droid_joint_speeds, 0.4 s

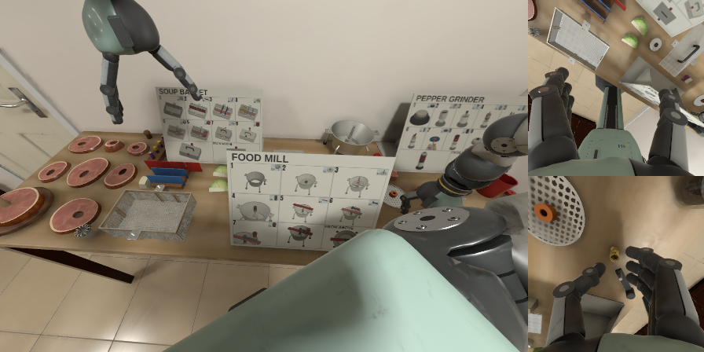R joints 31 139 -74 132 -44 13 -85, 139 -565 65, -3 0 -100, -100 1 3, 29, tips 0 -24 145, 23 22 147, 0 23 147, -23 22 147. L joints 148 -6 -127 67 -83 68 -123, 519 -1 394, 0 0 -100, 0 -100 0, 126, tips 0 76 145, 23 -74 147, 0 -74 147, -23 -74 147. Torso joints 705. Base. Camera 122 -38 567, 57 -29 -77, -45 -89 0

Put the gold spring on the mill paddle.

[-0.01, -0.10, -0.08, -0.05, 0.05, -0.08, -0.04, 0.76, 0.000, 0.000, 0.000, 0.000, 0.000, 0.000, 0.000, 0.000, 0.000, 0.000, 0.000, 0.000, 0.00, -0.01, 0.00, -0.01, 0.00, 0.00, 0.00, 0.00, 0.000, 0.000, 0.000, 0.000, 0.000, 0.000, 0.000, 0.000, 0.000, 0.000, 0.000, 0.000, 0.000, 0.000, 0.000, 0.000]
